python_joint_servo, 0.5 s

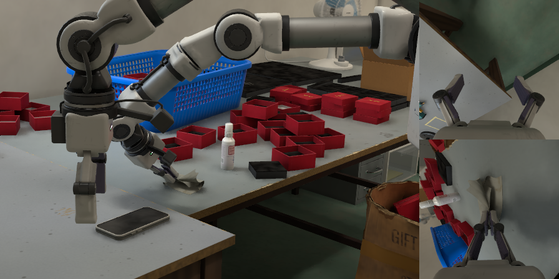R joints 93 5 47 -33 -81 57, 585 -411 779, -51 -49 -71, 51 49 -71, 3. L joints 125 0 68 0 -57 0, 680 248 960, 0 0 -100, 0 100 0, 96. Torso joints 627. Camera 569 1085 1297, -5 -96 -28, -100 4 3
right.servo_j([1.629, 0.093, 0.816, -0.571, -1.419, 0.988])
right.gripper.move(0.003)
left.servo_j([2.175, -0.001, 1.182, -0.001, -0.990, 0.001])
left.gripper.move(0.096)
torso.move(0.627)

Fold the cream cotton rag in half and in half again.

right.servo_j([1.542, 0.109, 0.607, -0.511, -1.554, 0.971])
right.gripper.move(0.014)
left.servo_j([2.174, -0.001, 1.181, -0.001, -0.991, 0.001])
